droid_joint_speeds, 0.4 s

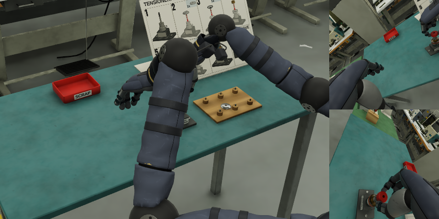R joints 80 -1 -33 47 53 -85 -22, 700 1 113, -1 0 -100, 60 80 0, 11, tips 15 29 124, 16 64 125, 6 45 62, -10 43 56, -22 42 51. L joints 81 37 -34 100 55 -115 37, 562 241 228, 0 0 -100, -100 0 0, 96, tips 15 12 123, 21 -106 124, 4 -106 125, -13 -107 122, -28 -104 102. Torso joints 549. Base. Camera -95 804 852, 60 -56 -58, -67 -74 3

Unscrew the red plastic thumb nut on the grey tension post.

[0.00, 0.00, 0.00, 0.00, 0.00, 0.00, 0.00, 0.83, -0.002, -0.039, 0.008, -0.005, 0.039, 0.011, 0.000, -0.003, 0.011, 0.000, -0.004, 0.009, 0.000, -0.002, 0.003, 0.00, 0.00, 0.00, 0.00, 0.00, 0.00, 0.00, 0.00, 0.000, 0.000, 0.000, 0.000, 0.000, 0.000, 0.000, 0.000, 0.000, 0.000, 0.000, 0.000, 0.000, 0.000, 0.000, 0.000, 0.000, 0.000, 0.000]
